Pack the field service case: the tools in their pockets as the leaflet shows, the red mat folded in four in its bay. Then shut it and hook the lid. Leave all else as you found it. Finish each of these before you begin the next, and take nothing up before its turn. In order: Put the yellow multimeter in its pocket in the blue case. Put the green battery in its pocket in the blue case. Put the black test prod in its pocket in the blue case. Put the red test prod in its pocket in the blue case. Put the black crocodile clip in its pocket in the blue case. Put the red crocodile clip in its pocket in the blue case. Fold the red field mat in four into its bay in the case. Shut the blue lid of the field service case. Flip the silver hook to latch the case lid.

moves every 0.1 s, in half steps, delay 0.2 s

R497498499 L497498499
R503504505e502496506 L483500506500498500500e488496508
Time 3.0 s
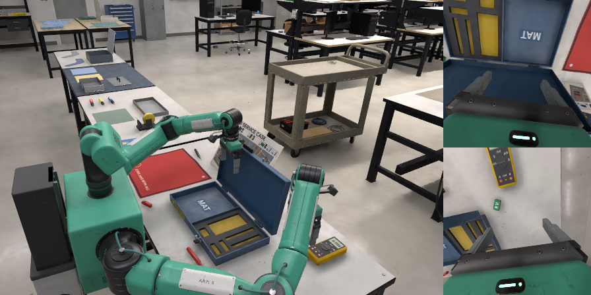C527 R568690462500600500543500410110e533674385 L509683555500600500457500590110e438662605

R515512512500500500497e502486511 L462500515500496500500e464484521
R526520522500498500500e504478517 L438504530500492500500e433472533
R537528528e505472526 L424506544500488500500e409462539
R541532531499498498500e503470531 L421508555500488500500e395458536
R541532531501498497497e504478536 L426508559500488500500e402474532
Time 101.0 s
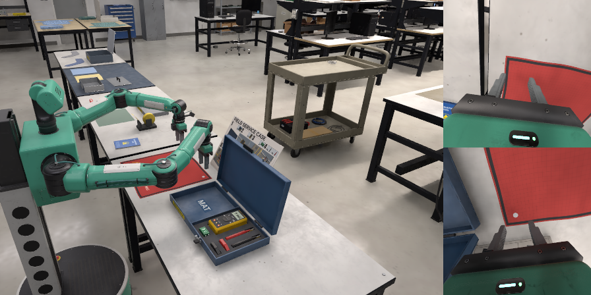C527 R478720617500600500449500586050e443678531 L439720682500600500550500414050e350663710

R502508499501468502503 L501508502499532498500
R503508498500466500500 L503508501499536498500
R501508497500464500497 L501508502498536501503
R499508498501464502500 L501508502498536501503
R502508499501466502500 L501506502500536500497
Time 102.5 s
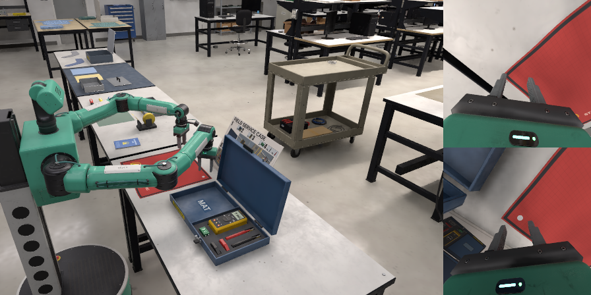C527 R480727617498600499401498512050e443681532 L441727685498600498460498408046e352670710

R501508497500464500497 L499508503500534500500
R502506499501466502496 L499508503499534498497
R502506499501466502500 L501510502499536498500
R501508497500466500500 L502510503500536500500
R501508497500468500500 L501508502498532501500
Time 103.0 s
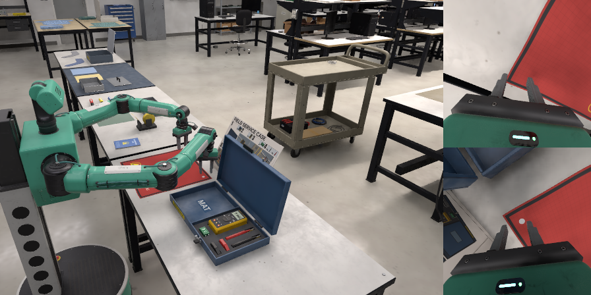C527 R481730617496600499403496475043e443682533 L442731685498600497430496429043e353672709

R501504497500474500500 L502506499498526501500
R499502498500480500500 L502504499500520500500
R498502497500486500500 L501500502500514500500
R498502497
L499498498500502500500
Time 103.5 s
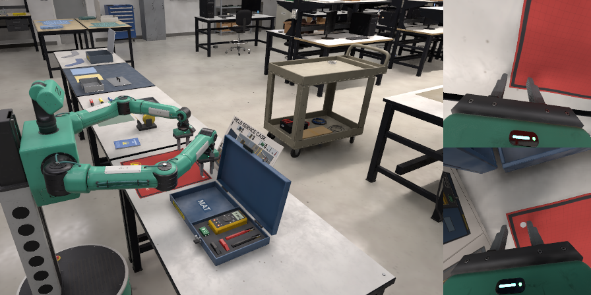C527 R481732616497600498412496453043e443682533 L443733686496600498415496448043e354674708

hold
hold
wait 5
R498502501 L496500498
R498504501 L494504499
R498508501 L494510499
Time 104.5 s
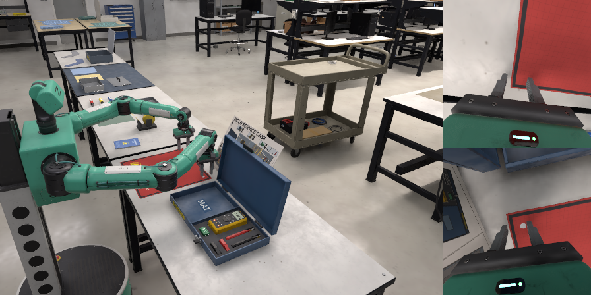C527 R481733616497600498413496451043e443683533 L443733686496600497413495451043e354674708

R500512500 L493512497
R499510498 L493508497e505500497
R499504498 L496504498
L496502498
hold
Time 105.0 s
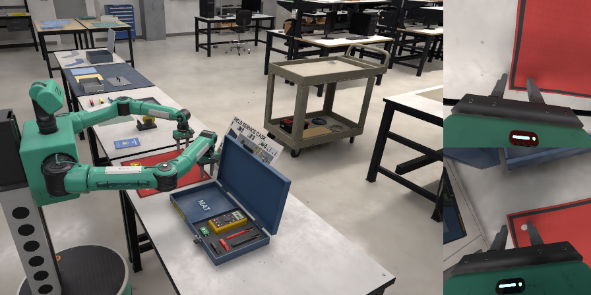C527 R481735616497600498413496451043e442684534 L442735686496600498413496451043e353674709

hold
R493500497 L493502497
R491498496500498500493 L492502495500500500493
R490500495 L488502493
R490500492500500500491 L487500494498500501491
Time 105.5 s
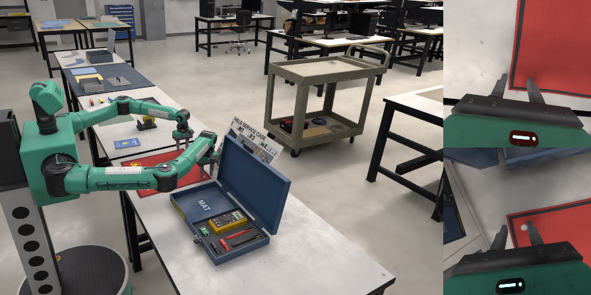C527 R481735616497600498413496451043e443684533 L442735686497600498413496451043e353674709

R490500492 L488500493
R490500492501500502490 L490500495501500502490
R490500492501500502490 L488500493501500502490
R490498492500500500492 L490500495500500500492
R491498494 L490500495
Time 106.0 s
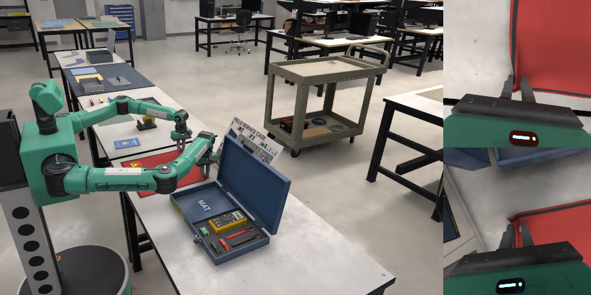C527 R479736615496600498413496450018e443685531 L439736684497600498413496451018e352674710

R492500495 L492498495
R495500496 L496498498
R496500498500500500503
hold
R496500498500500500497 L496498498500500500497
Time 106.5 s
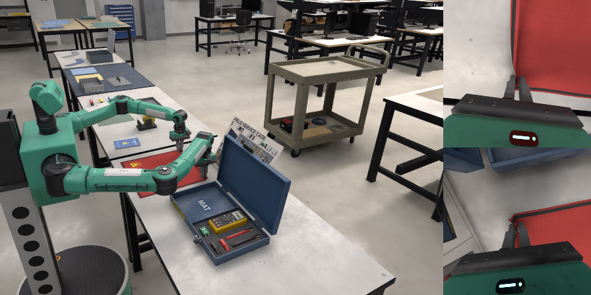C527 R477736614497600498413496450009e443685529 L438736684497600498413496451010e350674711

hold
L499500498
R499500498500500500504 L499500498500500500504
hold
R497500499500500500495 L499500498500500500495
hold
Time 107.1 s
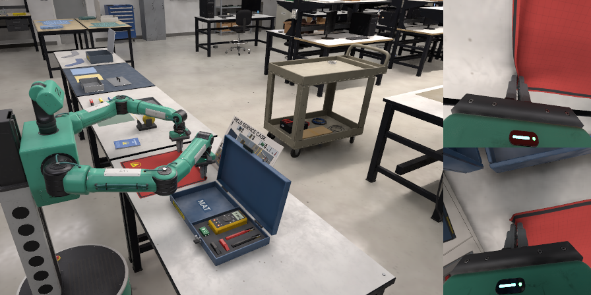C527 R477736614497600498413496450004e443685529 L438736683497600498413496451004e350674711

hold
hold
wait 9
R494490494501500497500 L496488498501500497500
R488480493504500495500 L492478495503500493500
R486464493506500491500 L486466493505500490500
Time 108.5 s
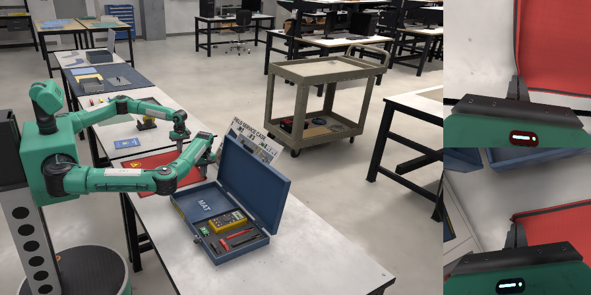C527 R477735614497600498413497450002e443685528 L438735683497600498413496451002e350673711

R484456489507500488500 L482458487507500488500
R484454489507500488500 L480454487507500488500
R482454490507500488500 L480454487507500488500
R478456488507500488500 L478456488507500488500
R474458486507500488500 L478460488507500488500
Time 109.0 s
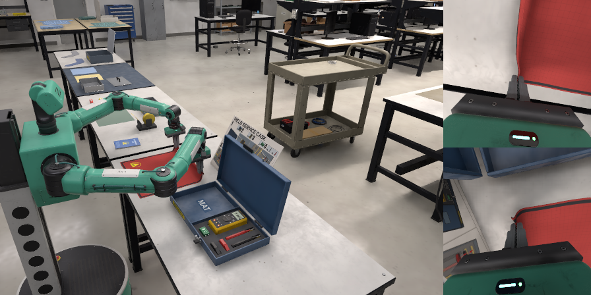C527 R473726611506600504414507450002e444681521 L434726681506600503413507451002e345669714

R473462484507500486500 L476464485507500486500
R471466485507500486500 L473466484507500486500
R469470484507500486500 L469468482507500486500
R468472483507500486500 L469472482507500486500
R469474482509500487500 L470474483507500486500
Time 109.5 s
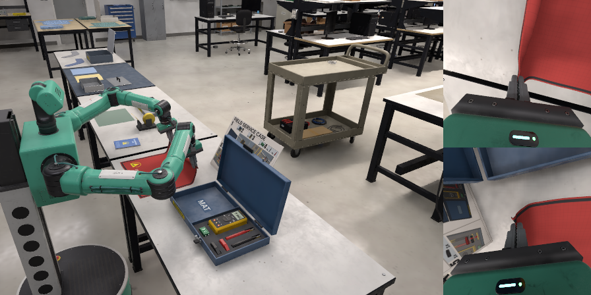C527 R466716608519598511415522451002e443677512 L428716677519598510415522452002e337664718

R473478484507500488500 L473476484507500488500
R480486487506500491500 L478484488505500492500e488486503
R487492491504500495500 L486490493504500495500
R492496495 L492494495502500496500
hold
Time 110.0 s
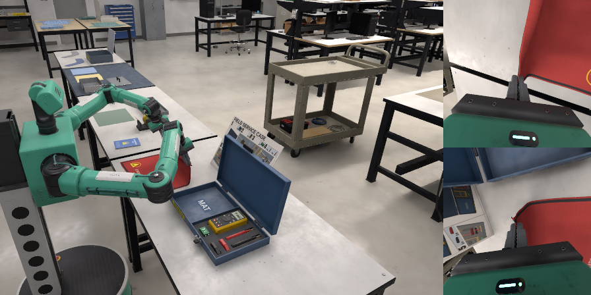C527 R460710604529594517418534453002e442675504 L421710674529594516418533454002e331660721

hold
R499498498501500497500
hold
hold
hold
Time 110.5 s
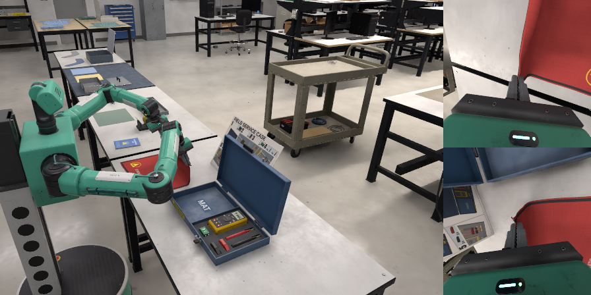C527 R459710604530594517419535453002e442675503 L420710673530594516418534454002e330659721

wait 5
B496500500
B485499500
B469498500
B456497499
B448496499
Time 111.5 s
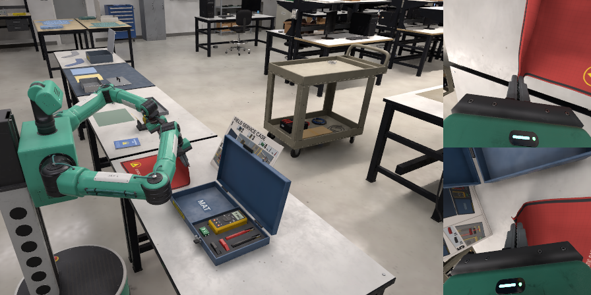C527 R456711602530594517419534453002e440675501 L418711672529594516418534454002e328659720

B447496499
B452496499
B463497500
B477498500
hold
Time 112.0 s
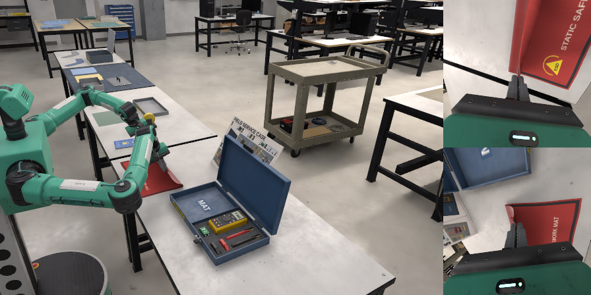C527 R432710587530594517419535454002e417675488 L393710657530594517418535454002e306659707

hold
hold
R494496499500500500500
hold
hold
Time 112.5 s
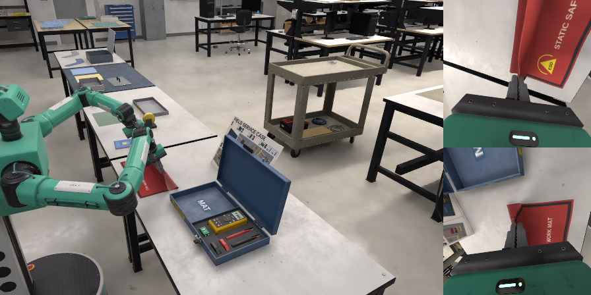C527 R430711586530594517418534454002e412676485 L391711656530594516418534454002e301660704

hold
hold
hold
hold
hold
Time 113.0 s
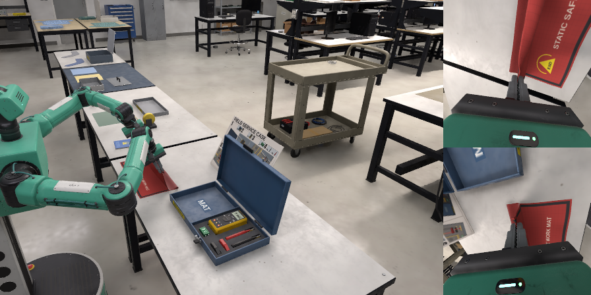C527 R429710586530594517418534454002e412675485 L391710656530594516418534454002e301659704

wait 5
R492504495502500496500 L491502496502500496500
R482510490505500490500 L481508493505500490500
R473514487509500485500 L472514489507500486500
R469516484510500482500 L465520487511500484500
R469518484510500482500 L465522487510500482500
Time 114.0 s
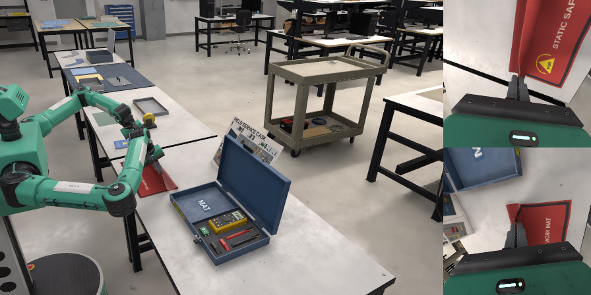C527 R428712585533592519420538454002e412676483 L389711655533593518419538455002e299660704

R474522486510500482500 L468522487510498482500
R474524486510500482500 L471524488510498482500
R474526486511500481500 L473528487511500481500
R474526486511500481500 L473530487511500481500
R476526485511500481500 L474530488511500481500
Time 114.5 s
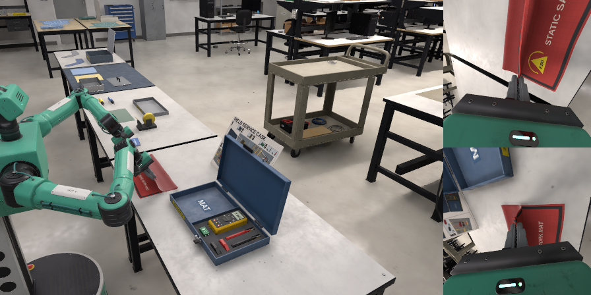C527 R420717581548583527428555459002e410681475 L381717652548584527427555459002e294664707

R476528485510500482500 L475530487511500481500
R475530487510500482500 L477530486510500482500e509522499
R479526490509500485500 L479528485509500485500
R483522492507500488500 L482522487509500487500
R487516494505500492500 L487516491506500491500
